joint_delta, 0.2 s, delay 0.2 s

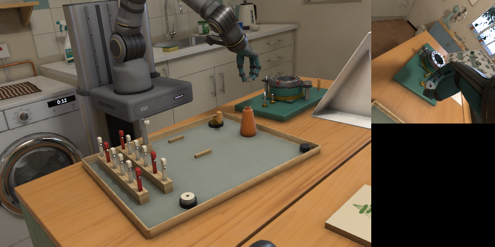R joints -5 18 10 110 44 46 -98, 430 199 997, 0 -1 -100, 13 99 -1, 19, tips 13 23 105, 18 55 106, 4 54 106. Torso joints 589. Base. Camera 1102 -629 1264, -72 59 -36, 66 75 -9

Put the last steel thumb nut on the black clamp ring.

R385611569348405575497485t501512497i499492498m500496499 B500500500
